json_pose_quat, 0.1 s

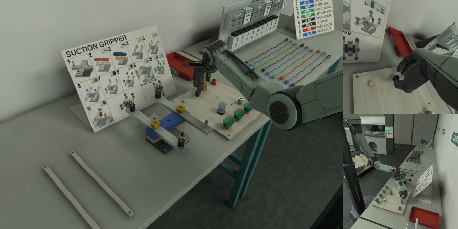R 115 -715 44, -1 -3 -100, -35 -94 4, 29, tips 19 32 148, 30 80 150, 8 80 149, -13 49 79. Base. Camera 611 143 669, -32 -71 -62, -93 36 6
{"arm": {"position": [0.115, -0.715, 0.044], "rotation": [0.018, 0.984, -0.178, -0.002], "gripper": 0.029, "thumb": [0.019, 0.032, 0.148], "index": [0.030, 0.080, 0.150], "middle": [0.008, 0.080, 0.149], "ring": [-0.013, 0.049, 0.079]}, "base": [0.000, 0.000, 0.000]}

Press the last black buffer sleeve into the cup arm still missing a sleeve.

{"arm": {"thumb": [0.020, 0.032, 0.148]}}
